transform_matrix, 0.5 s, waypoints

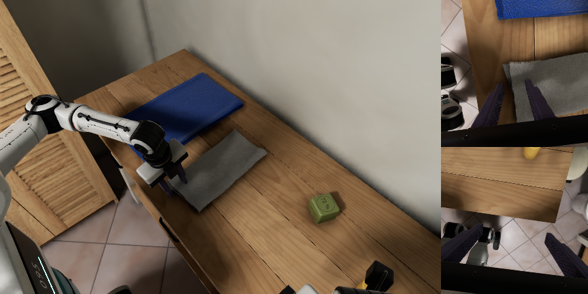R 407 -331 233, 0 0 -100, 0 -100 0, 128. L 472 179 32, 15 1 -99, 98 9 15, 44. Camera 280 -288 813, 39 49 -78, 77 -64 -2
right matrix: 1.000 0.000 0.000 0.407 0.000 -1.000 0.000 -0.331 0.000 0.000 -1.000 0.233; gripper: 0.128
left matrix: -0.088 0.985 0.150 0.472 0.996 0.087 0.014 0.179 0.000 0.151 -0.989 0.032; gripper: 0.044

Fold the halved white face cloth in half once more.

right matrix: 1.000 0.000 0.000 0.407 0.000 -1.000 0.001 -0.332 0.000 -0.001 -1.000 0.233
left matrix: -0.095 0.984 0.151 0.476 0.995 0.094 0.015 0.178 0.000 0.152 -0.988 0.015; gripper: 0.033
